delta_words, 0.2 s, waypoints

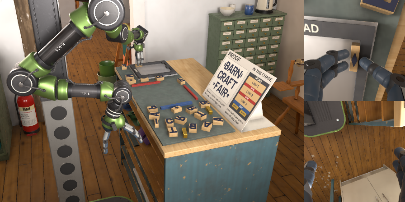R -123 780 1108, 27 96 5, 95 -27 18, 126, tips 0 -75 146, 12 74 147, -12 74 147. L -95 827 2139, 1 100 -4, -31 4 95, 17, tips 0 17 144, 12 -17 147, -12 -17 147. Base. Camera 876, 0 47 89, 100 1 0

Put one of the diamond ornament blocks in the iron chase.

R right 0i500500500m500500500 L up 18 open 2t500500500i500500500m500500500 B500500500
